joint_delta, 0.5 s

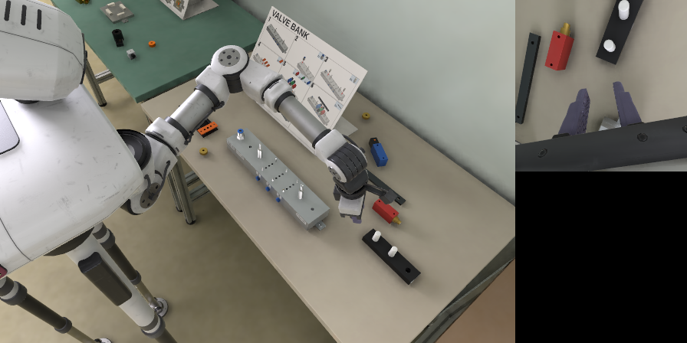R joints -22 104 92 111 93 74 -37, 679 -300 101, 27 -17 -95, -81 -58 -13, 33. Torso joints 641. Base. Camera 180 -537 937, 36 48 -80, 80 -60 0

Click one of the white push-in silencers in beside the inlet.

R572468520432523483313500 B500500500
